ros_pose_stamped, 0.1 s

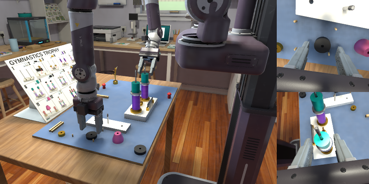R 311 -85 175, 1 71 -71, 100 -1 0, 48. L 415 256 50, 0 0 -100, -100 1 0, 60. Base. Camera 40 790 471, 30 -86 -40, -94 -33 0
right_pose: {position: {x: 0.3109, y: -0.0847, z: 0.1754}, orientation: {x: -0.656, y: -0.651, z: -0.271, w: 0.268}}
right_gripper: {position: 0.0485}
left_pose: {position: {x: 0.4151, y: 0.2560, z: 0.0501}, orientation: {x: -0.704, y: 0.710, z: -0.001, w: 0.000}}
left_gripper: {position: 0.0604}
base: {forward: 0.0000, left: 0.0000, turn_left: 0.000}

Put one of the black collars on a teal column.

right_pose: {position: {x: 0.3179, y: -0.1100, z: 0.1783}, orientation: {x: -0.656, y: -0.652, z: -0.270, w: 0.267}}
left_pose: {position: {x: 0.4151, y: 0.2558, z: 0.0502}, orientation: {x: -0.704, y: 0.710, z: -0.001, w: 0.000}}
base: {forward: 0.0000, left: 0.0001, turn_left: 0.001}
